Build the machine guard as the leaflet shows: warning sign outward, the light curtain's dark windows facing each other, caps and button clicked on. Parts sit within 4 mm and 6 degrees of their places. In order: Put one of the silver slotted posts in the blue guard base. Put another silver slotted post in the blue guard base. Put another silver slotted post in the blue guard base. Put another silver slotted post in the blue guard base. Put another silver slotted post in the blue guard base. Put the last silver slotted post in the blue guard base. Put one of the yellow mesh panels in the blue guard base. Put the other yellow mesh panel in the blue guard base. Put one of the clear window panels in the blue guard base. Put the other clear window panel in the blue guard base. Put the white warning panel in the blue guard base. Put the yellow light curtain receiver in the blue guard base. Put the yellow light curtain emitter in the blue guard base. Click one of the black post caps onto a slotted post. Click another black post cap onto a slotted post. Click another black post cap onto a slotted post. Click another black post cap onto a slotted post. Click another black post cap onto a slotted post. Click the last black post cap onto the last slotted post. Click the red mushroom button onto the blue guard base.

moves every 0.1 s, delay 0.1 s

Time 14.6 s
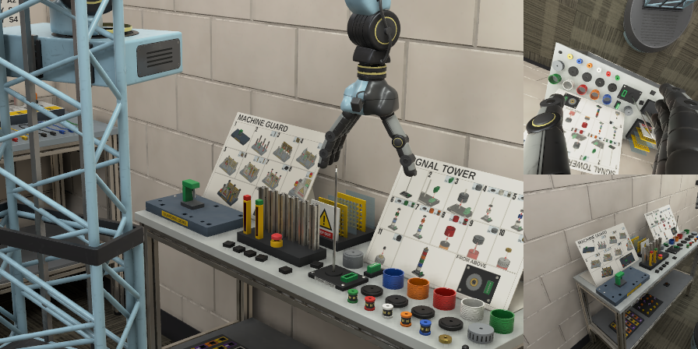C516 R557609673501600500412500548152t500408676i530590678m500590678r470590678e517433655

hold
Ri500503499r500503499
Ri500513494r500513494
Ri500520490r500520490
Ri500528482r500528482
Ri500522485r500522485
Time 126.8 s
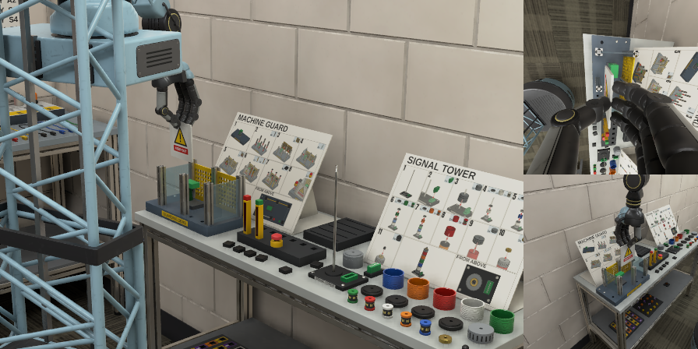C516 R440621828514598512575482564000t500488675i530510678m500510678r470509678e397464754

R489507506500500501500
R496508502
R499507500
R500504499
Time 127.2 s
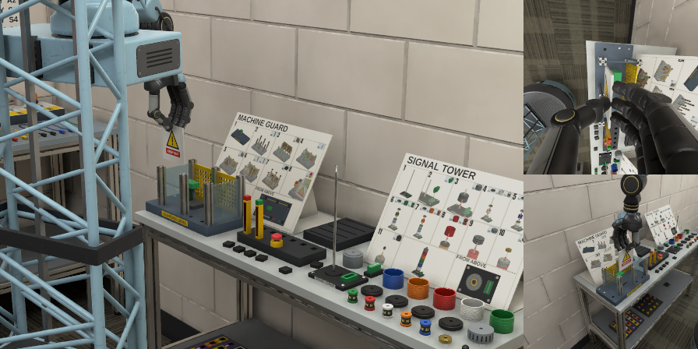C516 R436624831513598511575483564000t500488675i530510678m500510678r470509678e393468755

hold
hold
hold
hold
R499505501499500501500
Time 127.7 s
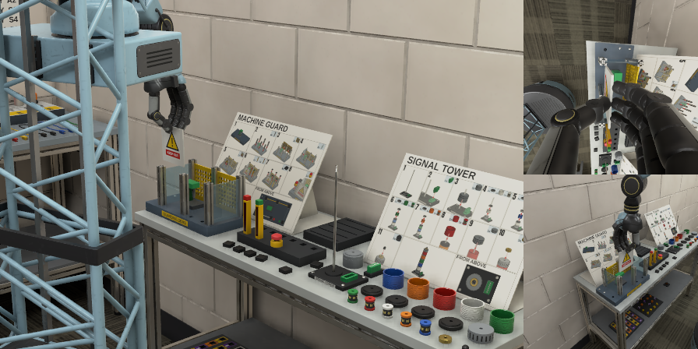C516 R436625830513598512575482564000t500488675i530510678m500510678r470509678e394468755

R497509501498500501500e499510504
R498512500498500501500e498512504
R499511500
R500511499
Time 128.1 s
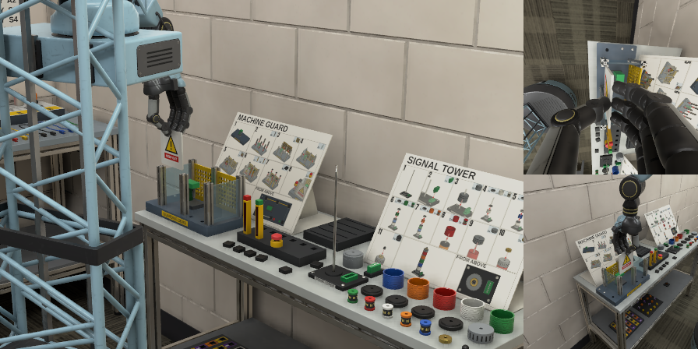C516 R435628831512599510575485564000t500488675i530510678m500510678r470509678e394472756

R501508500
R501505500
hold
hold
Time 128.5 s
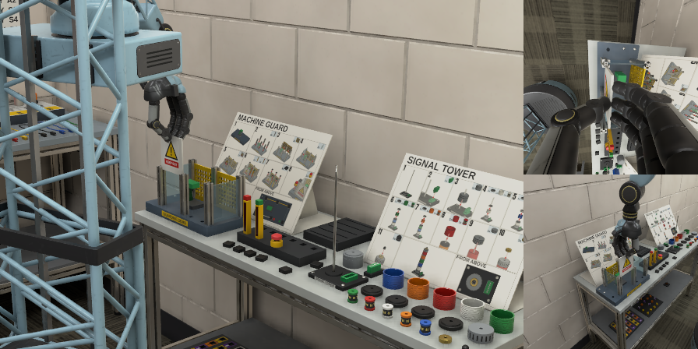C516 R435632831512599509575485564000t500488675i530510678m500510678r470509678e394475758

hold
hold
R500505500
R500510500
R500517499
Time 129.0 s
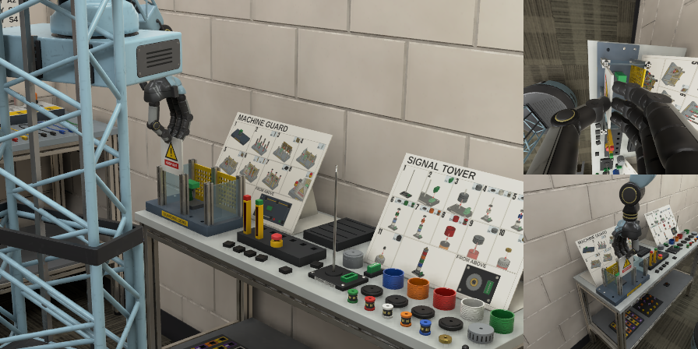C516 R435633831512599509575485564000t500488675i530510678m500510678r470509678e394475758

R500522500
R500527500
R500530500
R500531499
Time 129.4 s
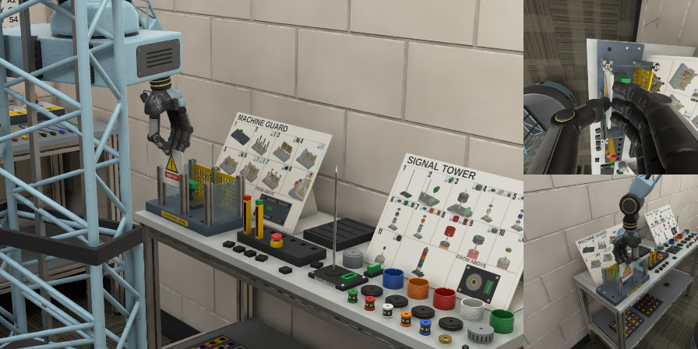C516 R435643831512599509575485564000t500488675i530510678m500510678r470509678e395482760

R500531499
R500528499
R500524500
R500518500
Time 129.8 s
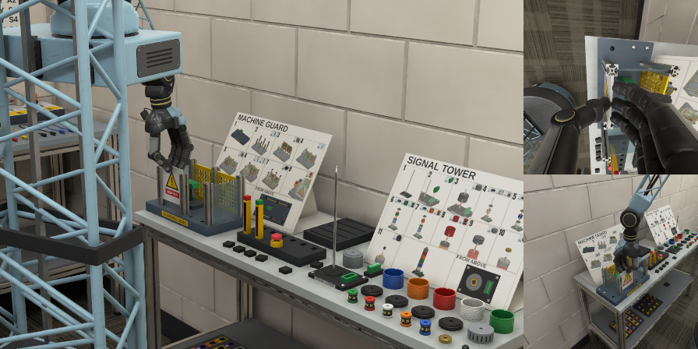C516 R435655831512599509575485564000t500488675i530510678m500510678r470509678e397493763

R500513499
hold
hold
R500501500
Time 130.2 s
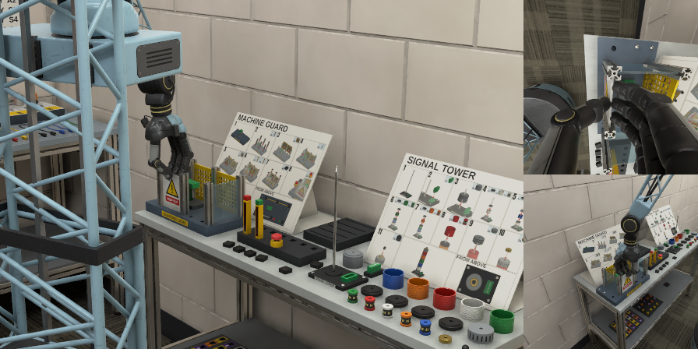C516 R435660831512599510575485564000t500488675i530509678m500510677r470509678e398497764

hold
Rt500517492i500490496m500491497r500490496
Rt500506498i500497499m500497499r500496499
R500500499t500499500i500501500m500501500r500501500
hold
R500500500t500499500i500501500
Rm500501500r500501500
R501499500t500497500i500503500m500503500r500503500
R501494500t500495500i500506500m500506500r500506500
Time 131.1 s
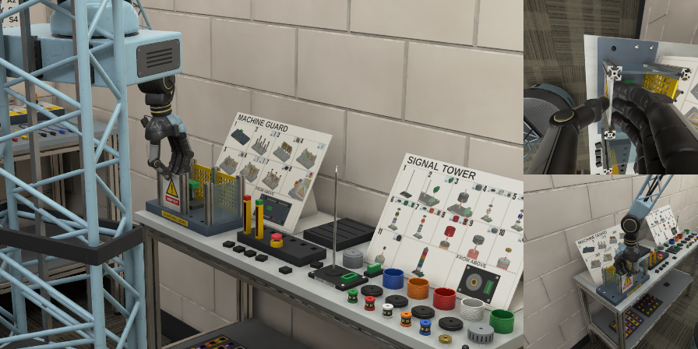C516 R435660831512599510575485564002t500486676i530512678m500512678r470511678e398497764

R500489500t500494500m500505500
R500486500t500496500i500503500m500503500
R500488500t500498500r500501500
R500493500
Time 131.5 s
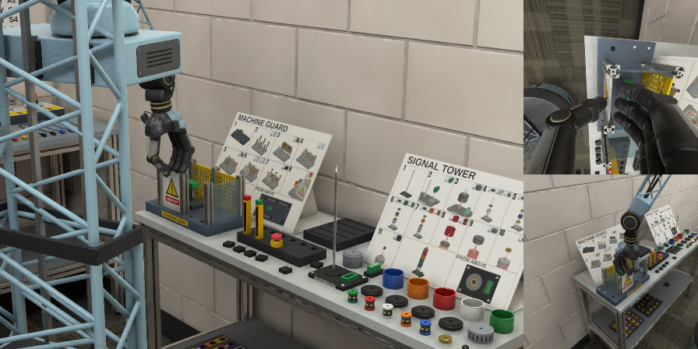C516 R435656831512599510575485564012t500481676i530517678m500517678r470517678e398494763

hold
hold
hold
Rt500497502i500506502m500504502r500506502
Rt500479507i500521505m500521506r500530506
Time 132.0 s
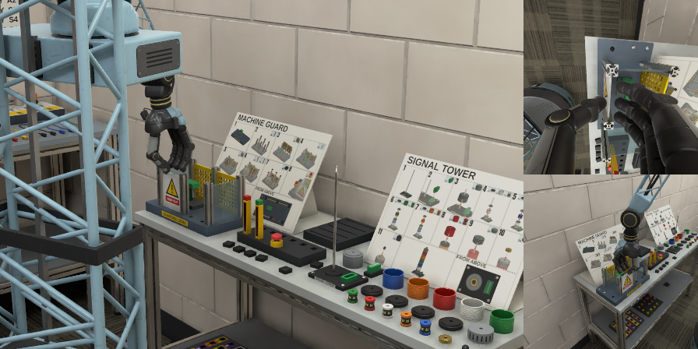C516 R435654831512599510575485564013t500481676i530517678m500517678r470517678e397492763

Rt500457508i500572500m500547506r500559503
Rt500438501i500583490m500561500r500583488
Rt500444495i500580476m500553495r500570481
Rt500464493i500539482m500533493r500551476
